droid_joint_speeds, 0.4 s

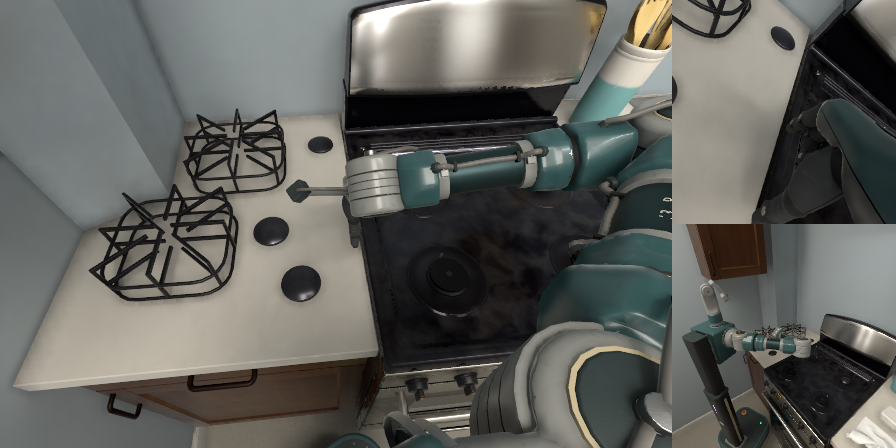R joints 87 75 -105 133 39 -80 97, 441 -274 61, 0 0 -100, 87 -50 0, 63, tips 15 -7 124, 15 100 125, 6 43 74, -10 40 66, -21 40 59. Torso joints 754. Base. Head -31 52. Camera 117 -44 555, 53 -31 -79, -51 -86 0

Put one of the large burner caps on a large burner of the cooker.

[0.15, -0.65, -0.26, 0.29, 0.00, -0.44, 0.65, 0.34, 0.000, 0.000, 0.000, 0.000, 0.000, 0.000, 0.000, 0.000, 0.000, 0.000, 0.000, 0.000, 0.000, 0.000, 0.000, -0.003, 0.000, 0.000, 0.000, 0.00, 0.00]
